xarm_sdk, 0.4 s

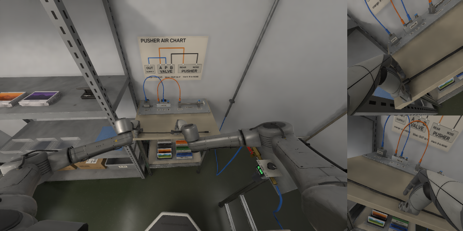R 644 17 27, 15 30 -94, 99 2 17, 12, tips 15 30 134, 16 71 135, 7 47 80, -11 43 71. L 629 283 4, 1 0 -100, -100 -9 -1, 11, tips 16 -31 122, 18 -70 124, 7 -47 80, -11 -43 71. Base. Head 3 44. Camera 138 6 671, 72 4 -70, 5 -100 0
right.set_servo_cartesian([643.5, 17.1, 26.9, 170.0, -17.1, 93.9])
right.set_gripper_position(101)
right.move_thumb(15.2, 30.3, 134.1)
right.move_index(16.2, 70.7, 135.3)
right.move_middle(6.7, 46.9, 80.3)
right.move_ring(-10.8, 43.4, 71.2)
left.set_servo_cartesian([629.4, 282.5, 3.8, -179.7, -0.2, -85.0])
left.set_gripper_position(93)
left.move_thumb(16.5, -31.0, 122.1)
left.move_index(17.8, -70.2, 123.6)
left.move_middle(6.7, -46.9, 80.4)
left.move_ring(-10.7, -43.2, 71.2)
base.move(0.0, 0.0, 0.0)
head.move(3.1, 44.0)

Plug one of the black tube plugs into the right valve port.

right.set_servo_cartesian([643.7, 17.2, 26.8, 170.0, -17.1, 93.9])
right.set_gripper_position(102)
right.move_thumb(14.9, 30.0, 134.4)
right.move_index(16.0, 70.6, 135.8)
right.move_middle(6.5, 46.8, 80.3)
right.move_ring(-10.7, 43.2, 71.8)
left.set_servo_cartesian([628.2, 282.2, 2.6, -180.3, -0.2, -85.5])
left.set_gripper_position(27)
left.move_thumb(17.7, -37.2, 122.2)
left.move_index(19.0, -64.1, 123.5)
left.move_middle(6.8, -47.2, 80.4)
left.move_ring(-10.7, -43.2, 70.9)
base.move(-0.2, 0.0, 0.0)
